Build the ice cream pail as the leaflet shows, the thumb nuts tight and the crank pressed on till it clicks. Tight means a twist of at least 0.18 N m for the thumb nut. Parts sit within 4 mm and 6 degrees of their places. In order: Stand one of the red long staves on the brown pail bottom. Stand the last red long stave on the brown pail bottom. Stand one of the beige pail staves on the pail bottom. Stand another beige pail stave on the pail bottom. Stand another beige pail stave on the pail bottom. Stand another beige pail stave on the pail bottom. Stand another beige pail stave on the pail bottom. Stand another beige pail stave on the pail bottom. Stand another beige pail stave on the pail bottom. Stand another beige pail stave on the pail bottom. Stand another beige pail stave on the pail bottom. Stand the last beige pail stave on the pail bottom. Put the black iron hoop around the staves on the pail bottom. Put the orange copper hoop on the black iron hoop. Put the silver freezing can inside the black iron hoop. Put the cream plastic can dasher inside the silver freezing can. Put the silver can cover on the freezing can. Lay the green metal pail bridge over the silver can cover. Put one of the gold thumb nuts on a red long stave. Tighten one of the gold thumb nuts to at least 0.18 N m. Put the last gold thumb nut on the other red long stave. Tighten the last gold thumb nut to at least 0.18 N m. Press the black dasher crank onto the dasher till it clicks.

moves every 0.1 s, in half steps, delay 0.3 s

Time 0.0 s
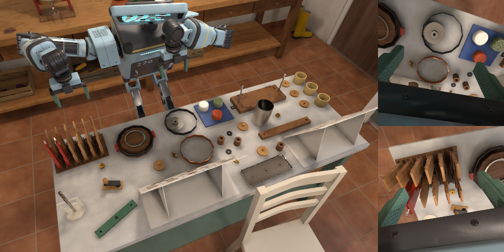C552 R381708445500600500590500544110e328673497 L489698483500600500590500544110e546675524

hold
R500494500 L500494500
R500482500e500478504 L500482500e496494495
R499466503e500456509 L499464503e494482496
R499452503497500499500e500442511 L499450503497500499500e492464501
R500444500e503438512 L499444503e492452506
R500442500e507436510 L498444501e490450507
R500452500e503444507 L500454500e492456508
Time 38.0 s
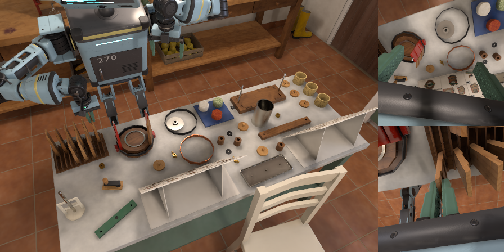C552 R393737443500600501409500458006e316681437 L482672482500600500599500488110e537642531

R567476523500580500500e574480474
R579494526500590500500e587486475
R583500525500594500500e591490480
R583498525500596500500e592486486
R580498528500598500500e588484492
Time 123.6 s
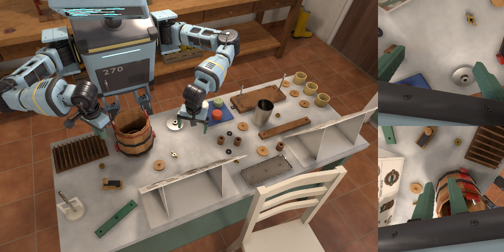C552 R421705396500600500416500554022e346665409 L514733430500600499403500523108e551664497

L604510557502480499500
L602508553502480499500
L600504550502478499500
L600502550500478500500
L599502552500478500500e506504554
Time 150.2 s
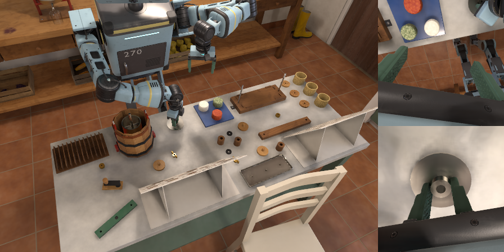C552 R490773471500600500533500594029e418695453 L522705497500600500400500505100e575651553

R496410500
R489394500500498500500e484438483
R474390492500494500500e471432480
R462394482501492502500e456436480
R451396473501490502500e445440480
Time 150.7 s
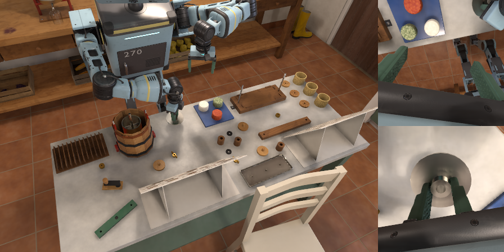C552 R489758471500600500533500595029e417689451 L522705497500600500400500505100e575651553

R445396469500490500500e440442483
R442398468500490500500e437446486
R442400467500488500500
R430426461501484502500
R416454454501482502500
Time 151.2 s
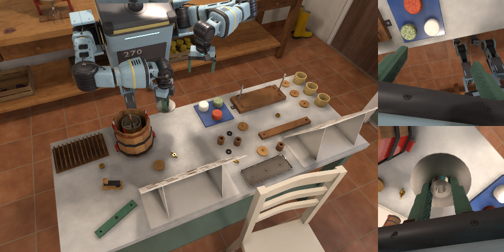C552 R478730465501600500525500597029e405673446 L522705497500600500400500505100e575651553

R416474452501482502500
R424486457500482500500e419496499
R447494469500488500500
R469496479501494502500
R486496489499496503500
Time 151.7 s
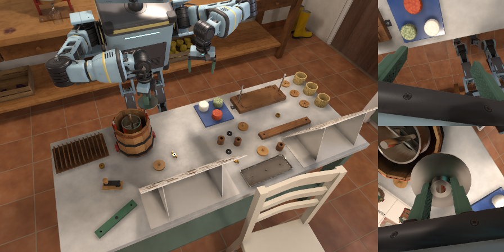C552 R460715455500600500511500599029e383665444 L522705497500600500400500505100e575650553

hold
hold
hold
R479500483
R459502466
R448502457
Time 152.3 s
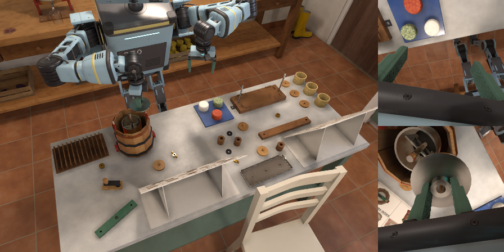C552 R451714450500600500504500600029e375665444 L522705497500600500400500505100e575651553

R451502458
R467504471
R485506487500500500500
R498508496
R502512499
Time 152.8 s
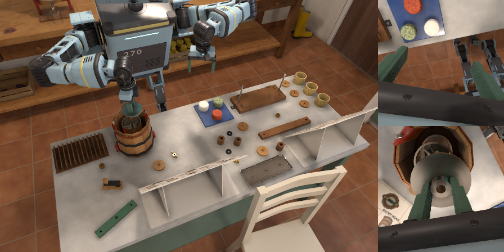C552 R442715442500600500505500600029e365667445 L521705497500600500400500505100e575651553

R502514499
R502514499
R502510499
hold
hold
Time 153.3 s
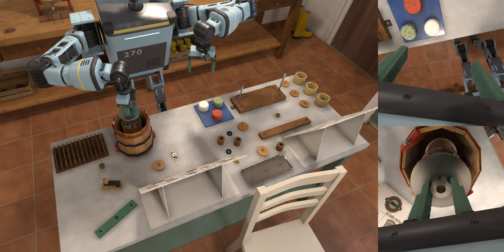C552 R440718440500600500505500600029e364669445 L522705497500600500400500505100e575651553

hold
R500518500e494502501
R498536501e496510500
R498548501e497520499
R500550500e497524499
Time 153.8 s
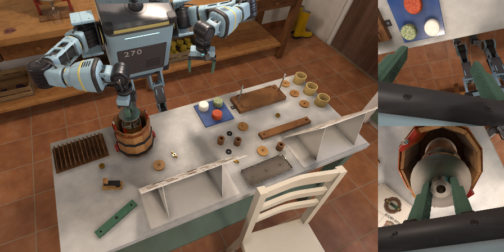C552 R440719440500600500505500600029e364670445 L522705497500600500400500505100e575651553

R500540500e497518499
R500526500
R499516498
R499512498
R497508499
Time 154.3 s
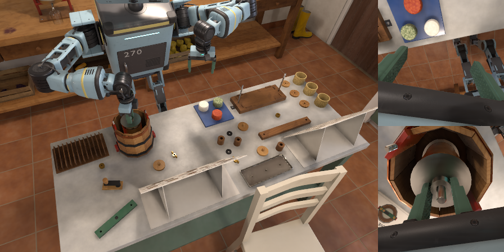C552 R440731440500600500504500600029e363674445 L522705497500600500400500505100e575651553

hold
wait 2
R500502500500500500514
R500502500500500500513
hold
hold
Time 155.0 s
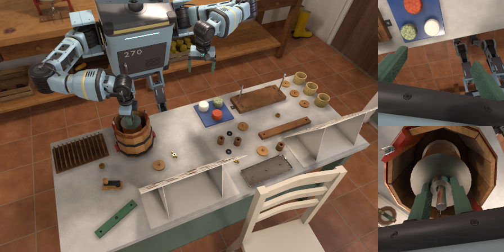C552 R440733440500600500505500600029e363675445 L522705497500600500400500505100e575651552

R500490500
R503474501
R500454500
R500442500
R497442499
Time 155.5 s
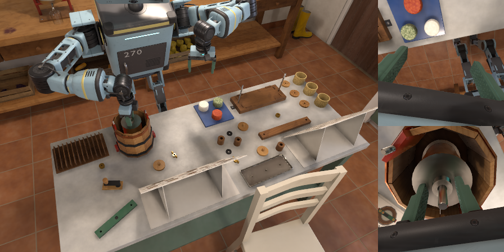C552 R440732440500600500505500600042e363675445 L522705497500600500400500505100e575651552

R500456500
R500474500
R502488499
hold
hold
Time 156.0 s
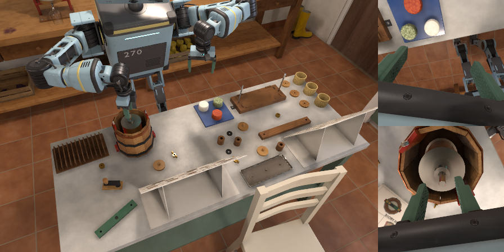C552 R440719440500600500505500600042e363670445 L522705497500600500400500505100e575651552

hold
B504499500
B514497500
B528494500
R501506493 B542491500
B552489500
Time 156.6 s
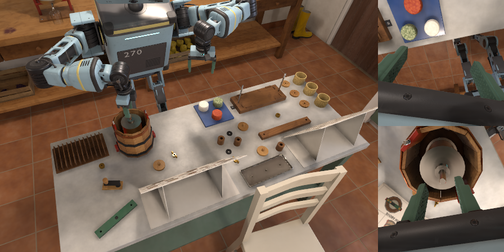C552 R440718439500600500505500600042e363669445 L522705496500600500400500505100e575651552

B557488500
B557488500
B552489500
B542491500
B530494500
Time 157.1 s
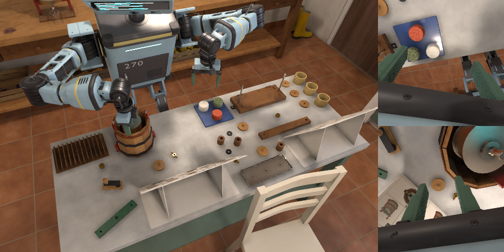C552 R445719413500600500505500600042e367669422 L526705470500600500400500505100e579651529

R499496507 B515497500
hold
hold
hold
hold
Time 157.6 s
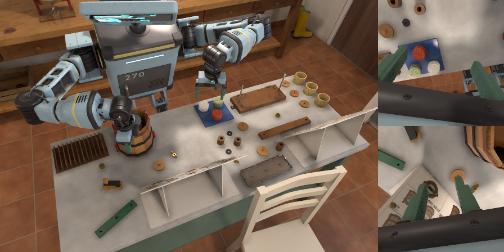C552 R448719395500600500505500600042e371669402 L530705452500600501400500505100e582651509

hold
hold
hold
hold
hold
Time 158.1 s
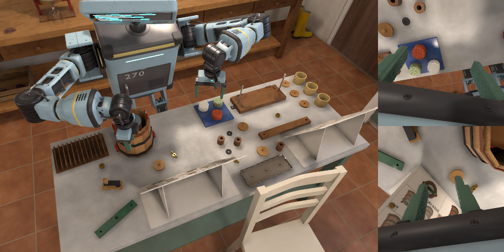C552 R448718396500600500505500600042e371669402 L529705453500600500400500505100e582651509

R500502496500498500503
R493514479500492500500
R486530458500482500500
R482546434500472500500
R479556417500466500500
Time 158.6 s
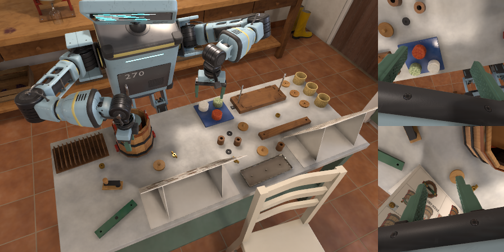C552 R448719396500600500503500600045e371669402 L529705453500600500400500505100e582651509

R475562413500462500500
R470564413500460500500
R470564411498460501500e506524499
R471564408497460499500e514522496
R475562408499460498500e524526496
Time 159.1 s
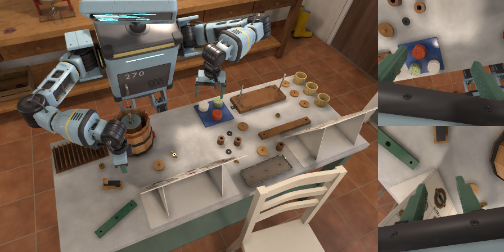C552 R442732376500600501474499597045e369676402 L529705453500600500400500505100e582651509

R476564410500460500500e535530495
R478558411497460499500
R477560418498464501500
R486550443497474499500
R495540469497486499500
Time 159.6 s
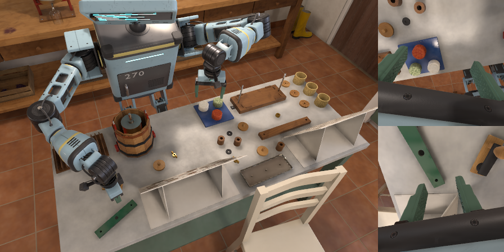C552 R434749352500600501441499581045e375683401 L529705453500600500400500505100e582651509

R499522487498494501500
R500506496498498501500
hold
hold
R504526500
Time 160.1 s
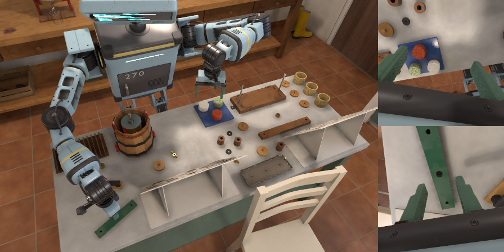C552 R431760341500600501428499569045e385690401 L529705454500600500400500505100e582651509

R509552500
R508566503
R504562500
R501548502
R503530501497498499500
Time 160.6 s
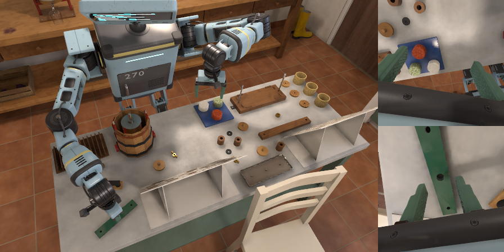C552 R432767341500600500428500570045e387693401 L529705454500600500400500505100e582651509

R502514499
R500506500500500500500
hold
R500500500500500500460
R500500500500500500460
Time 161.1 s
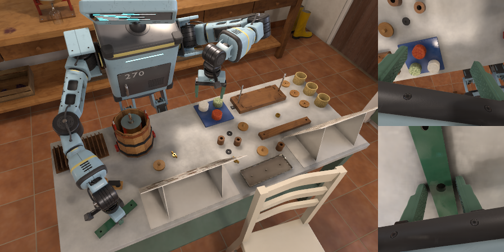C552 R433776342500600499427501569045e390699402 L529705454500600500400500505100e582651509

R500500500500500500460
hold
R500496500
R500474500
R501446497e481464491
R501414497e475448489
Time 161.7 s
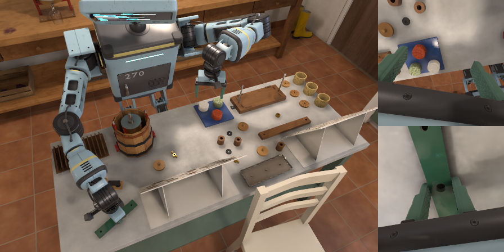C552 R433776342500600500428500569034e391699402 L529705454500600500400500505100e582651509

R500396500e474446492
R499386498e478446494
R499392498e485448496
R498392496e492448497
R498392496e497448499
